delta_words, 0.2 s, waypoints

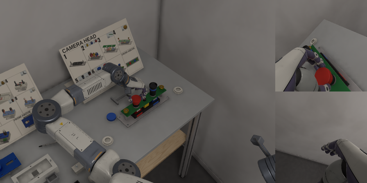R 438 823 395, 0 100 0, 95 0 30, 96, tips 15 -12 123, 21 106 124, 4 106 125, -13 107 122, -28 104 102. L -1 981 910, -1 100 0, -88 -1 -47, 37, tips 15 -19 124, 23 -70 125, 5 -72 125, -10 -43 56, -22 -41 51. Base. Camera 1097, 0 72 70, 100 0 0

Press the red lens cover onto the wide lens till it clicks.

R up 1 away 2 tipaway 0 L down 2 away 1 tipaway 0 close 15t504461487i498517495m500519493r500501501l500500500 B500500500
